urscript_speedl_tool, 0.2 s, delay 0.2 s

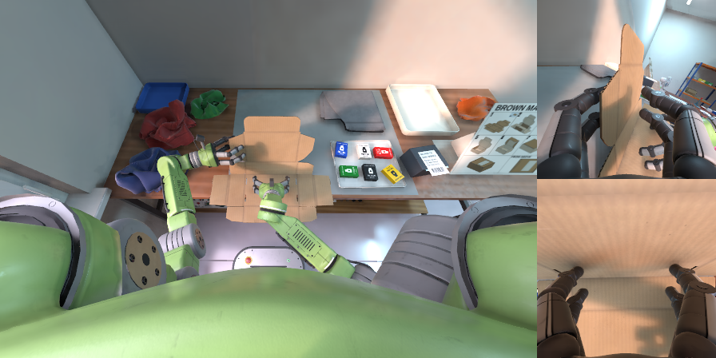R 11 710 331, 0 70 71, -100 0 0, 120, tips 18 -68 146, 18 68 147, -18 68 147, -18 -68 147. L -111 581 418, 94 1 34, 33 -33 -89, 40, tips 18 28 147, 18 -28 146, -18 -28 146, -18 28 147. Base. Head 0 64. Camera 738, 0 90 44, 100 0 0

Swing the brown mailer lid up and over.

speedl(in_tool([0.000, 0.000, 0.000, 0.00, 0.00, 0.00]), a=5) # right
rq_move(8) # right
set_thumb([0.000, 0.000, 0.000]) # right
set_index([0.000, 0.000, 0.000]) # right
set_middle([0.000, 0.000, 0.000]) # right
set_ring([0.000, 0.000, 0.000]) # right
speedl(in_tool([-0.010, 0.074, -0.026, -0.04, 0.14, 0.47]), a=5) # left
rq_move(175) # left
set_thumb([0.000, 0.000, 0.000]) # left
set_index([0.000, 0.000, 0.000]) # left
set_middle([0.000, 0.000, 0.000]) # left
set_ring([0.000, 0.000, 0.000]) # left
set_base([0.000, 0.000, 0.00])
set_head([0.00, 0.00])
